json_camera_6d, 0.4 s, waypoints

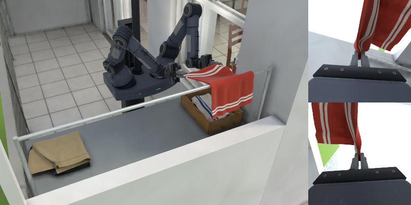R 165 -149 1707, 59 18 -79, -15 -94 -32, 6. L 367 -209 1784, 58 17 -79, 15 94 32, 8. Base. Camera 2143, 0 -80 -60
{"right": {"position": [0.165, -0.149, 1.707], "rotation": [0.794, -0.305, 0.526, -0.148, -0.936, -0.320], "gripper": 0.006}, "left": {"position": [0.367, -0.209, 1.784], "rotation": [-0.799, 0.306, -0.518, 0.154, 0.936, 0.315], "gripper": 0.008}, "base": [0.000, 0.000, 0.000]}

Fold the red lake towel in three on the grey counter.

{"right": {"position": [0.127, -0.184, 1.698], "rotation": [0.818, -0.297, 0.492, -0.149, -0.936, -0.318], "gripper": 0.007}, "left": {"position": [0.331, -0.245, 1.776], "rotation": [-0.818, 0.302, -0.490, 0.156, 0.936, 0.316], "gripper": 0.004}, "base": [0.000, 0.000, 0.000]}
